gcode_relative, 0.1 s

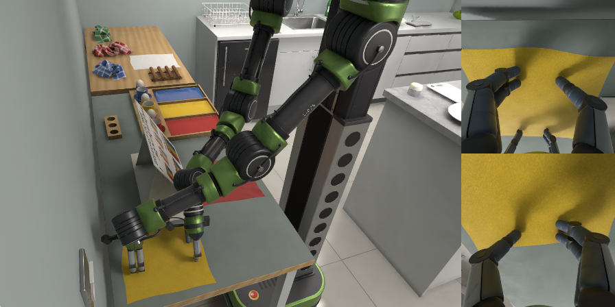R 466 197 817, 0 0 -100, -9 -100 0, 55, tips 0 -36 146, 12 36 147, -12 36 147. L 640 182 819, 0 0 -100, -10 -99 0, 55, tips 0 37 146, 12 -35 147, -12 -35 147. Base. Camera 659 824 1685, -34 -73 -60, -93 36 8

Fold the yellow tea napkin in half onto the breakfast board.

T1 G91 G1 X0.3 Y0.2 Z-0.6 A0.0 B0.0 C0.0 S55.2
T2 G91 G1 X0.0 Y0.3 Z-1.1 A0.0 B0.0 C0.0 S55.6
